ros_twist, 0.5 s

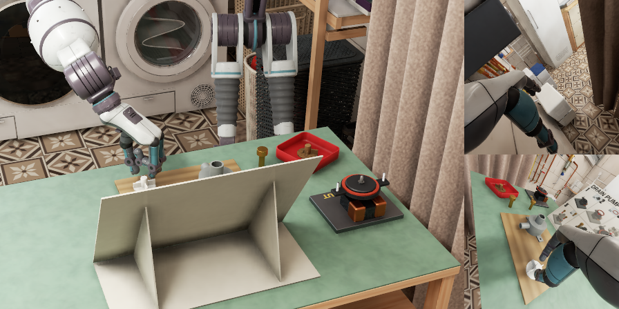R 745 -374 56, 0 0 -100, 54 84 0, 10, tips 22 36 153, 23 79 154, 9 55 92. L 572 776 199, 0 0 -100, -100 0 0, 119, tips 21 13 152, 30 -130 154, 6 -130 154. Camera 2231 -368 1035, -84 11 -53, 12 99 2

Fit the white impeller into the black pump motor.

right_twist: {linear: {x: 0.000, y: 0.000, z: -0.034}, angular: {x: 0.00, y: 0.00, z: 0.00}}
right_gripper: {position: 0.011}
right_thumb: {thumb_x: 0.000, thumb_y: -0.013, thumb_z: 0.005}
right_index: {index_x: -0.001, index_y: 0.015, index_z: 0.006}
right_middle: {middle_x: -0.001, middle_y: -0.001, middle_z: 0.006}
left_twist: {linear: {x: 0.000, y: 0.000, z: 0.000}, angular: {x: 0.00, y: 0.00, z: 0.00}}
left_gripper: {position: 0.119}
left_thumb: {thumb_x: 0.000, thumb_y: 0.000, thumb_z: 0.000}
left_index: {index_x: 0.000, index_y: 0.000, index_z: 0.000}
left_middle: {middle_x: 0.000, middle_y: 0.000, middle_z: 0.000}
